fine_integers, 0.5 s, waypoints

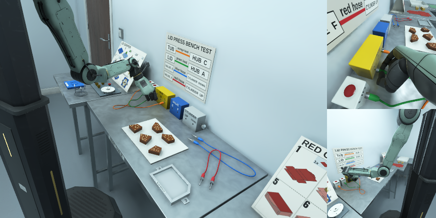R 609 -166 32, 48 -11 -87, -51 -84 -17, 0, tips 21 42 128, 24 67 131, 8 54 77, -14 51 69. Base. Camera -461 -765 641, 79 38 -49, 48 -88 8
60936,-16641,3154,-28793,8674,-7947,0,2129,4228,12803,2442,6733,13142,822,5377,7683,-1385,5123,6873,0,0,0

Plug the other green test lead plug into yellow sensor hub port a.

62143,-17231,3469,-28773,8679,-7987,0,2604,6912,11205,3051,4211,11299,823,5409,7650,-1385,5119,6840,19,0,-7
